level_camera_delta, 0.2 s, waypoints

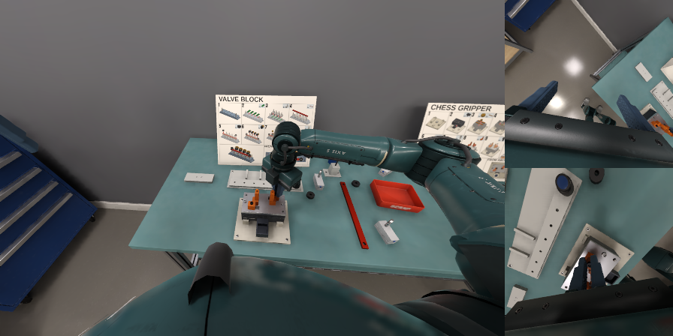R 81 438 331, 0 100 0, 64 0 -77, 9. L -460 187 217, -13 97 22, 87 0 50, 110. Base. Head -10 45. Camera 1397, 0 71 71, 100 0 0

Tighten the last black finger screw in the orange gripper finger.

R501500499500529500492 L500500500 B500500500
